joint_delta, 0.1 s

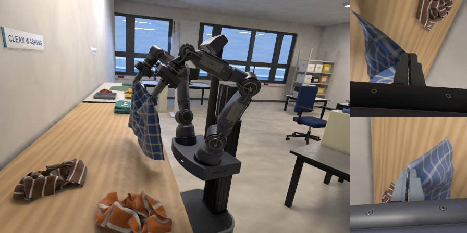R joints 6 -2 41 82 -39 84 -63, 424 -196 1173, 56 -12 -82, -83 -4 -56, 3. L joints -35 -6 -7 83 -26 77 -68, 424 199 1169, 56 -12 -82, 83 3 56, 2. Torso joints 378. Base. Camera 692 1012 1318, -40 -87 -28, -91 40 7

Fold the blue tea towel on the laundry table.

R500501501500499500501498 L500498500503500497501498
